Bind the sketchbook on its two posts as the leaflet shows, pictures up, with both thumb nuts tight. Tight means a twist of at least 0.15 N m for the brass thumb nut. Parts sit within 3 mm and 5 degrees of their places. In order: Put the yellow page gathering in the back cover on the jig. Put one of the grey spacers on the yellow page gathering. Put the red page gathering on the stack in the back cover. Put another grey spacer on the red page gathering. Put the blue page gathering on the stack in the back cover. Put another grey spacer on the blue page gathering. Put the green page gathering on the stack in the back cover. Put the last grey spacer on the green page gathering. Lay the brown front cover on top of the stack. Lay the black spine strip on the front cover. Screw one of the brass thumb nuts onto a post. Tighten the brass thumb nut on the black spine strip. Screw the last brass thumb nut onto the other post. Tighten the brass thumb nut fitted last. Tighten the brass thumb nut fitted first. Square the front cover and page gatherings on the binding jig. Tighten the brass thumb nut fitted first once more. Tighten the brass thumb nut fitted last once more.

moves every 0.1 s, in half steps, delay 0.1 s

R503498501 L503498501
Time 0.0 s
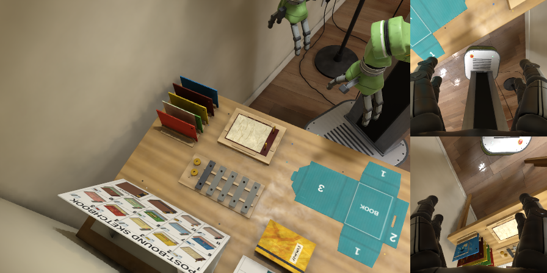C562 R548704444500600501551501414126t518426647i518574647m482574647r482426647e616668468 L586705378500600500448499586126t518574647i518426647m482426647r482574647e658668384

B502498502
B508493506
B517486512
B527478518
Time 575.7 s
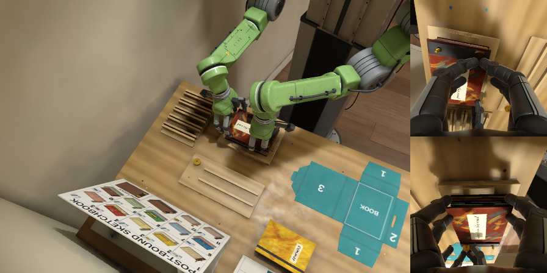C562 R500743388521597487549501587085t518450647i518550647m482556646r482446646e530680458 L522737364501600500468500405000t518508646i518492647m482471647r482529647e594684388

L500498500498500501500
hold
L502500499500500500500t500503500i500497500
hold
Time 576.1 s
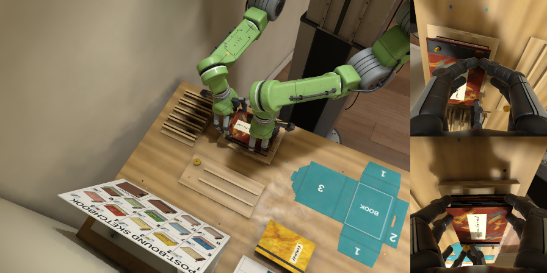C562 R500743388521597487549501587085t518450647i518550647m482556646r482446646e530680458 L522737364500600499468499405000t518508646i518492647m482471647r482529647e594684388

hold
hold
hold
hold
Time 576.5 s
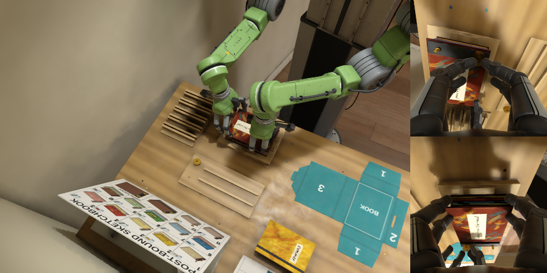C562 R500743388521597487549501587085t518450647i518550647m482556646r482446646e530680458 L522737364501600499468499405006t518511646i518489647m482471647r482529647e594684388

hold
hold
hold
hold
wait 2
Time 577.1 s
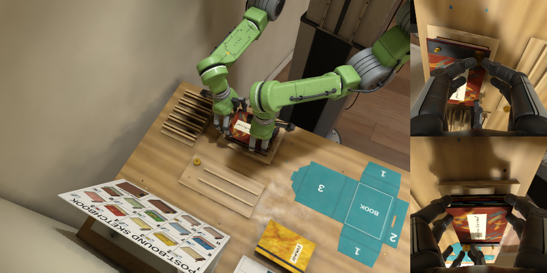C562 R500743388521597487549501587085t518450647i518550647m482556646r482446646e530680458 L522737364501600499468499405006t518511646i518489647m482471647r482529647e594684388

hold
hold
hold
hold
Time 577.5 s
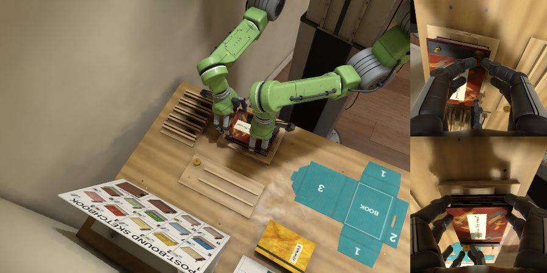C562 R500743388521597487549501587085t518450647i518550647m482556646r482446646e530680458 L522737364501600499468499405006t518511646i518489647m482471647r482529647e594684388

hold
hold
hold
hold
hold
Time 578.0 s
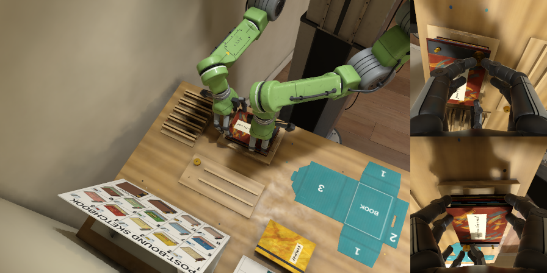C562 R500743388521597487549501587085t518450647i518550647m482556646r482446646e530680458 L522737364501600499468499405006t518511646i518489647m482471647r482529647e594684388

hold
hold
hold
hold
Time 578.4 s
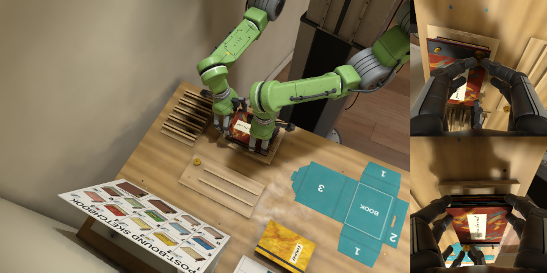C562 R500743388521597487549501587085t518450647i518550647m482555646r482446646e530680458 L522737364501600499468499405006t518511646i518489647m482471647r482529647e594684388

hold
hold
hold
hold
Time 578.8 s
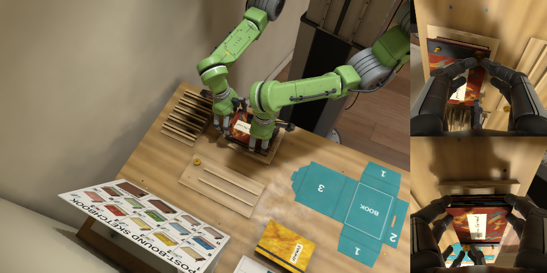C562 R500743388521597487549501587085t518450647i518550647m482555646r482446646e530680458 L522737364501600499468499405006t518511646i518489647m482471647r482529647e594684388

hold
hold
hold
hold
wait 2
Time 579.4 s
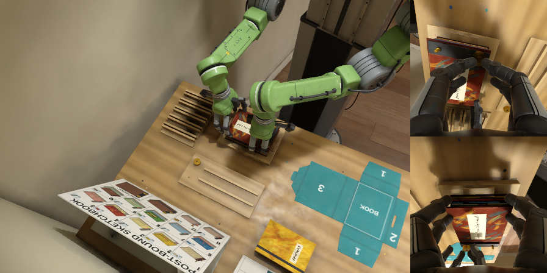C562 R500743388521597487549501587085t518450647i518550647m482555646r482446646e530680458 L522737364501600499468499405006t518511646i518489647m482471647r482529647e594684388

hold
hold
hold
hold
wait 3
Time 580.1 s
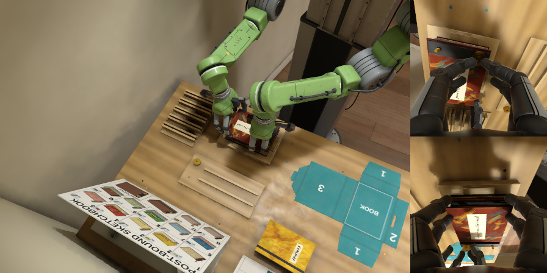C562 R500743388521597487549501587085t518450647i518550647m482555646r482446646e530680458 L522737364501600499468499405006t518511646i518489647m482471647r482529647e594684388

hold
hold
hold
hold
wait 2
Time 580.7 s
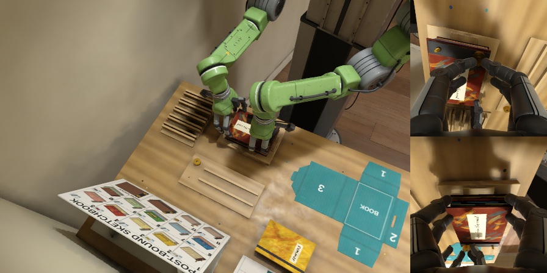C562 R500743388521597487549501587085t518450647i518550647m482556646r482446646e530680458 L522737364501600499468499405006t518511646i518489647m482471647r482529647e594684388

hold
hold
hold
hold
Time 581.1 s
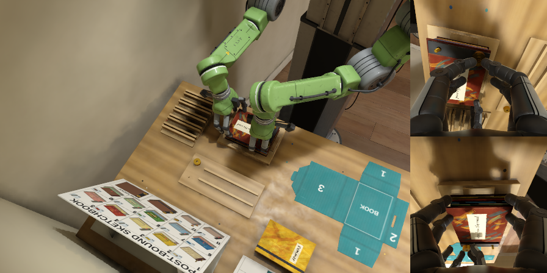C562 R500744388521597487549501587085t518450647i518550647m482555646r482446646e530680458 L522737364501600499468499405006t518511646i518489647m482471647r482529647e594684388

hold
hold
hold
hold
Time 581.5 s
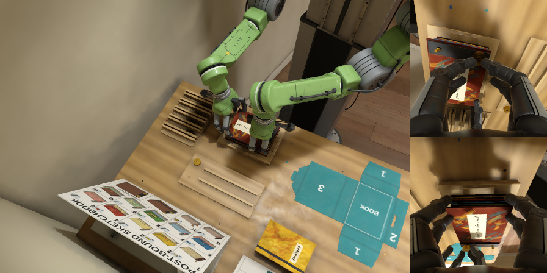C562 R500743388521597487549501587085t518450647i518550647m482556646r482446646e530680458 L522737364501600499468499405006t518511646i518489647m482471647r482529647e594684388

hold
hold
hold
hold
hold
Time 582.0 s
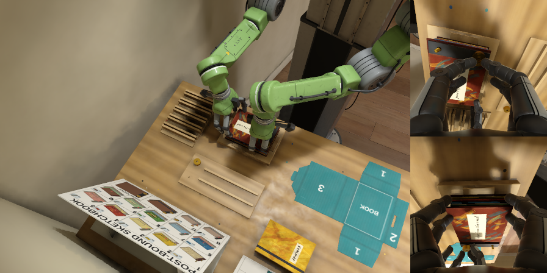C562 R500743388521597487549501587085t518450647i518550647m482555646r482446646e530680458 L522737364501600499468499405006t518511646i518489647m482471647r482529647e594684388

hold
hold
hold
hold
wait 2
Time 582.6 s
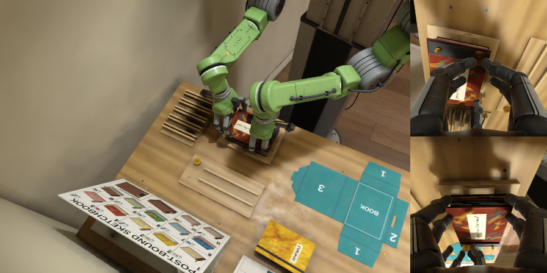C562 R500743388521597487549501587085t518450647i518550647m482555646r482446646e530680458 L522737364501600499468499405006t518511646i518489647m482471647r482529647e594684388

hold
hold
hold
hold
hold
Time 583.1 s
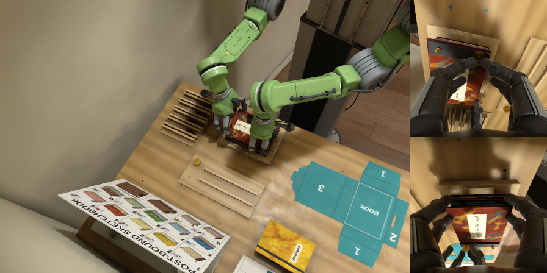C562 R500743388521597487549501587085t518450647i518550647m482555646r482446646e530680458 L522737364501600499468499405006t518511646i518489647m482471647r482529647e594684388

hold
hold
hold
hold
hold
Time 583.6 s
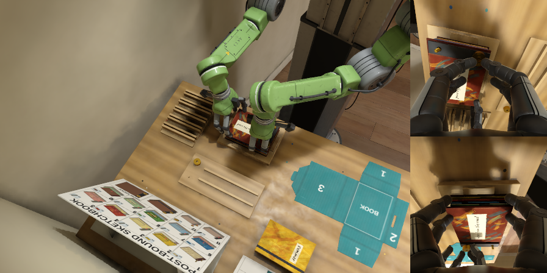C562 R500743388521597487549501587085t518450647i518550647m482555646r482446646e530680458 L522737364501600499468499405006t518511646i518489647m482471647r482529647e594684388

hold
hold
hold
hold
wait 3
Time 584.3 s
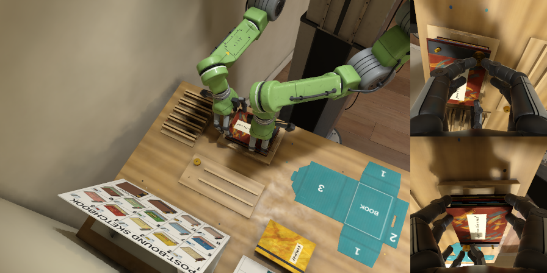C562 R500743388521597487549501587085t518450647i518550647m482555646r482446646e530680458 L522737364501600499468499405006t518511646i518489647m482471647r482529647e594684388

hold
hold
hold
hold
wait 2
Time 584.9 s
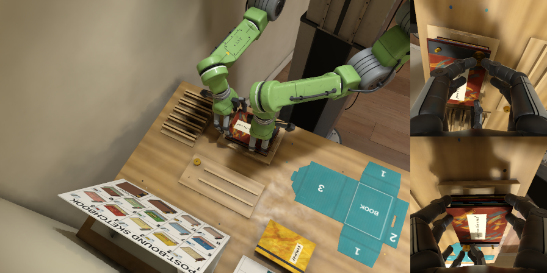C562 R500743388521597487549501587085t518450647i518550647m482555646r482446646e530680458 L522737364501600499468499405006t518511646i518489647m482471647r482529647e594684388

hold
hold
hold
hold
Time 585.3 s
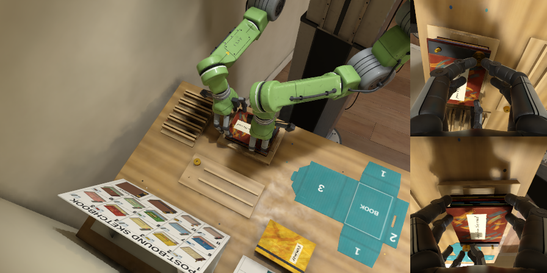C562 R500743388521597487549501587085t518450647i518550647m482555646r482446646e530680458 L522737364501600499468499405006t518511646i518489647m482471647r482529647e594684388

hold
hold
hold
hold
hold
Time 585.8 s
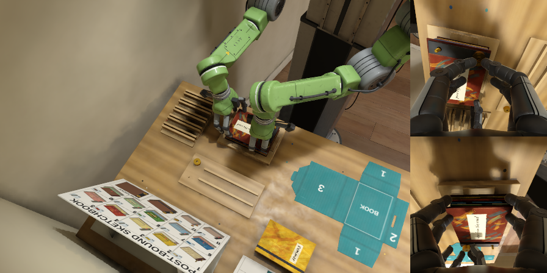C562 R500743388521597487549501587085t518450647i518550647m482555646r482446646e530680458 L522737364501600499468499405006t518511646i518489647m482471647r482529647e594684388

hold
hold
hold
hold
